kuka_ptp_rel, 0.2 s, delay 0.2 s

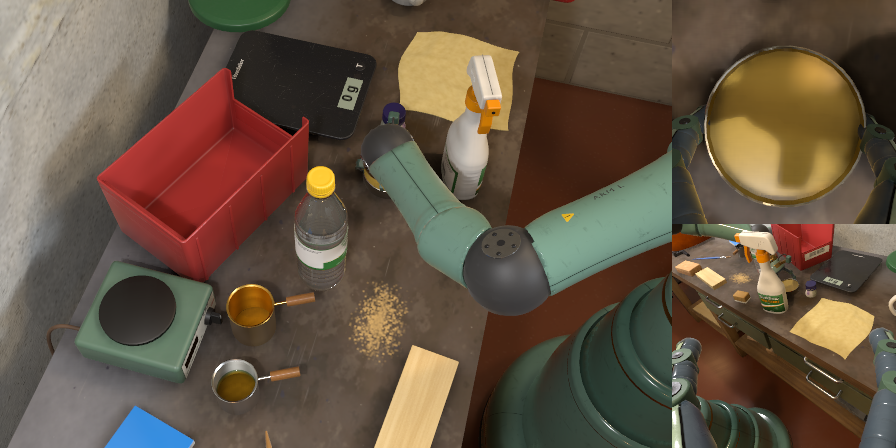R joints 43 35 -6 114 109 -88 65, 355 -92 299, 2 94 -34, 99 -5 -9, 83, tips 0 -50 96, 0 49 97. L joints 9 78 -28 94 95 -47 50, 362 366 12, 36 -30 -88, -64 -77 0, 70, tips 0 42 97, 0 -39 97. Torso joints 455. Camera -176 768 949, 45 -27 -85, -49 -87 1

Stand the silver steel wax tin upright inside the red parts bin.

L: PTP_REL {A1 0.97, A2 4.52, A3 1.59, A4 2.69, A5 1.20, A6 -0.80, A7 6.73}
L: GRIP(51.1)
